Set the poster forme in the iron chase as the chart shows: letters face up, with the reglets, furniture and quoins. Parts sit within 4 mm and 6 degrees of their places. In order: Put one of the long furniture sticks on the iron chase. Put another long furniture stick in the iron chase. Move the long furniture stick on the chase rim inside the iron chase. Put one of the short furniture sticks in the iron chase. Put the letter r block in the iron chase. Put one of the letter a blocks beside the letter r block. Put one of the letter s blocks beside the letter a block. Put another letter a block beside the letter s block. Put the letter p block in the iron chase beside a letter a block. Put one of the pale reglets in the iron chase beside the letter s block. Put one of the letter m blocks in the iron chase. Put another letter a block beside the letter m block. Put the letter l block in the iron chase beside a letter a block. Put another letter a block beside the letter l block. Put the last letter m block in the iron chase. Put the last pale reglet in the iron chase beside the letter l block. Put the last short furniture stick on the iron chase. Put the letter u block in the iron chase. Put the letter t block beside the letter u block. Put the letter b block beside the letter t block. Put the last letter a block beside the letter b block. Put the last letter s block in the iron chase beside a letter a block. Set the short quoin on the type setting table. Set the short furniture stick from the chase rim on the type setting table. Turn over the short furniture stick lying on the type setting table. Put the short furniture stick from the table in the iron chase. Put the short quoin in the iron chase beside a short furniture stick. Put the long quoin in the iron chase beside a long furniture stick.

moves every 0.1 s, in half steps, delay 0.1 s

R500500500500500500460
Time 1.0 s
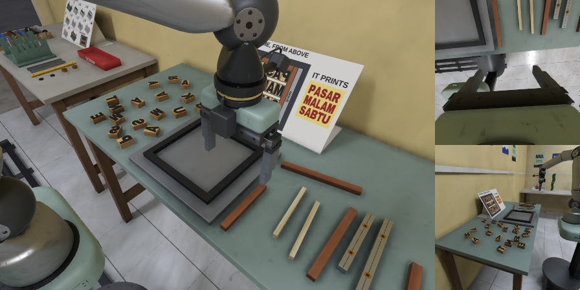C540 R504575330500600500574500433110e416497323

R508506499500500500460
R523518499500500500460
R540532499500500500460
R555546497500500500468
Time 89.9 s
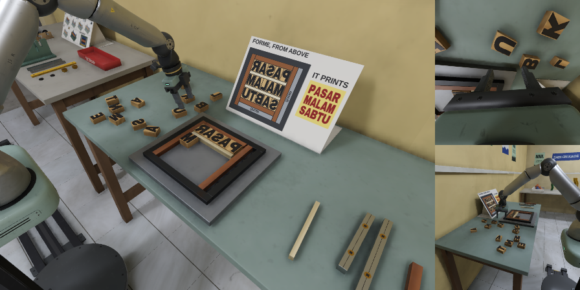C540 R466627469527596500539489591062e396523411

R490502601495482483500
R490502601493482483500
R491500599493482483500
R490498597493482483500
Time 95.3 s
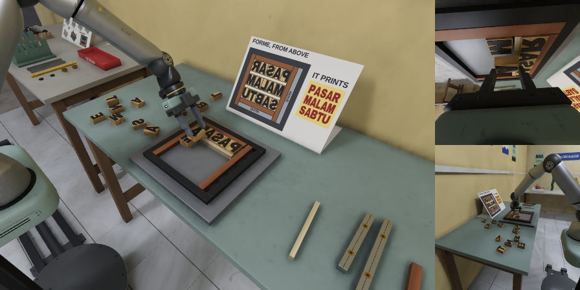C540 R480624414544581462566500575049e388519413

R503510481497504499500
hold
hold
hold
R499512503
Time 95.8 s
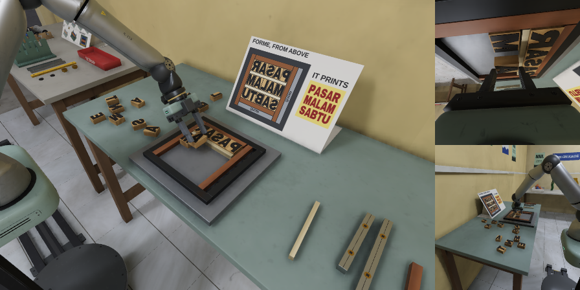C540 R481626411543581460568500574049e389520413

R500526504501500502500
R499532507
R495528504
R493518505
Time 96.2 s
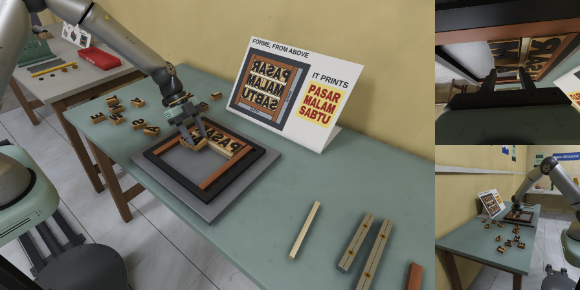C540 R480631412543581460568501574049e391522415

R497504503500500500514
R499500503500500500504
hold
hold
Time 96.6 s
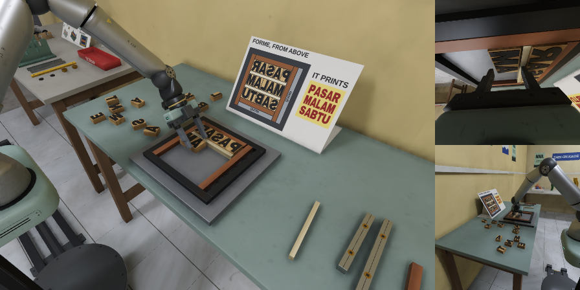C540 R480633412543581460568500574053e391523416

R499496498
R499480498
R502464504504502498500
R507470532515514494500
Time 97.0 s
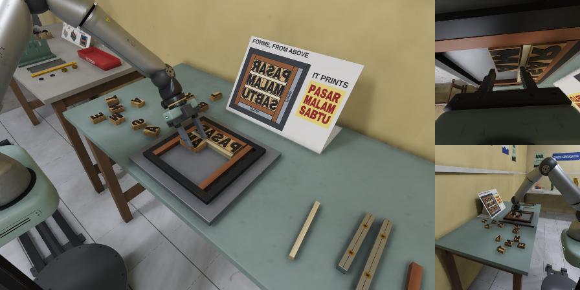C540 R479631412543581460568501574053e390522415

R513486564527526491500
R517496595539538490500
R518500612546546490487
R522504623548550491500
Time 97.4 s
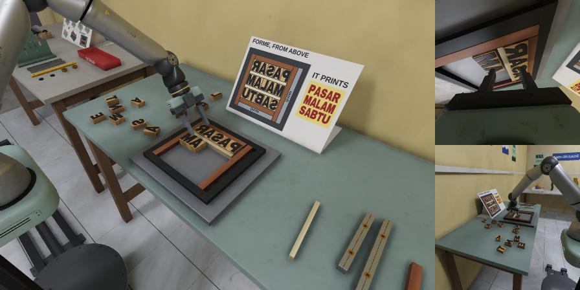C540 R482627425541586469580483558053e391522415

R525504624550552495500e522540528
R526502621549552497500
R525500619547552498500
R523502620546552503500
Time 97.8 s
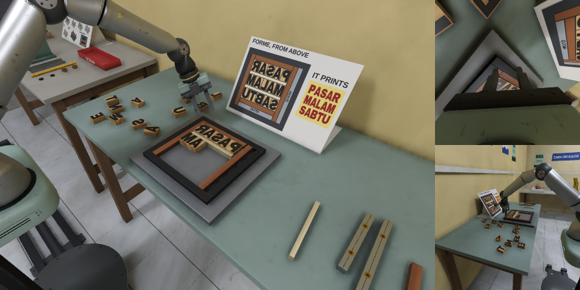C540 R487627453536592487593466512040e396531421

R520502622545554505500
R517504621544554508500
R515504617543552510500
R520506606539550512500
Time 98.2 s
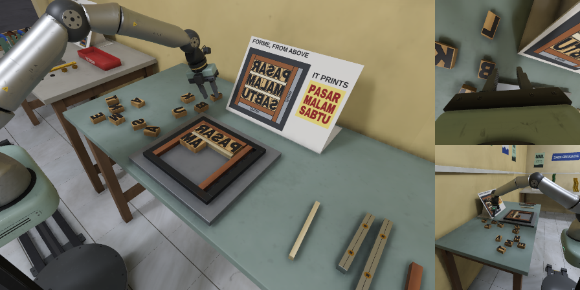C540 R491628480530595505589474462040e403544427

R520510596535544512500
R515518569528534510500
R509522544520524507500
R506516521510512504500
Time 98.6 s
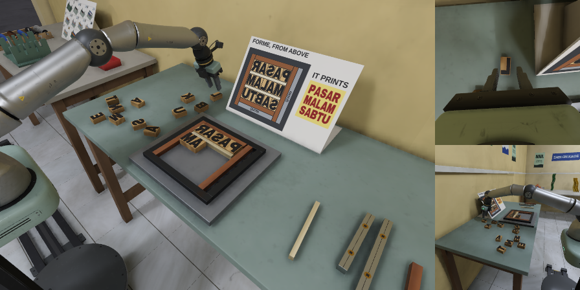C540 R494630501525594521572496430040e410562431

hold
hold
hold
R503514497500506500500
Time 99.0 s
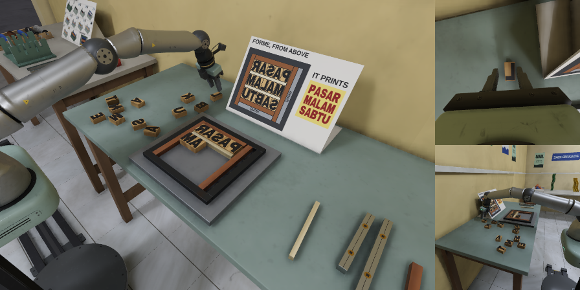C540 R494632503525594524568501426040e412567431

R506528493499512498500
R504532494499508498500
R501524497
R502514499
